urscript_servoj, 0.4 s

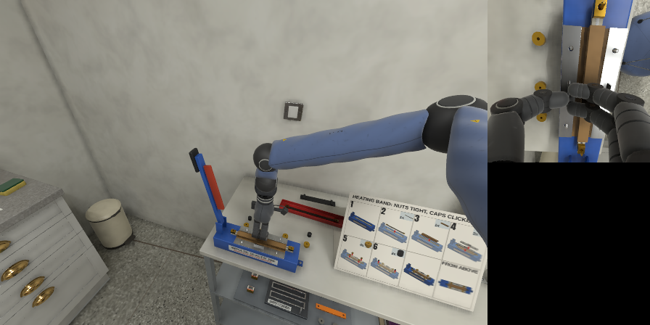R joints 99 16 -114 103 -68 3 7, 701 24 80, 1 -1 -100, -98 19 -1, 0, tips 0 -11 159, 15 8 161, -15 8 160. Torso joints 730. Camera 146 11 767, 83 14 -54, 16 -99 0
servoj([1.7216, 0.2846, -1.9864, 1.8044, -1.1833, 0.0461, 0.1190])
rq_move(255)
set_thumb([0.000, -0.011, 0.159])
set_index([0.015, 0.008, 0.161])
set_middle([-0.015, 0.008, 0.160])
set_torso([0.730])

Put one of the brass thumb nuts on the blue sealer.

servoj([1.7209, 0.2849, -1.9869, 1.8045, -1.1828, 0.0450, 0.1190])
rq_move(226)
set_thumb([0.000, -0.023, 0.159])
set_index([0.015, 0.022, 0.161])
set_middle([-0.015, 0.021, 0.160])
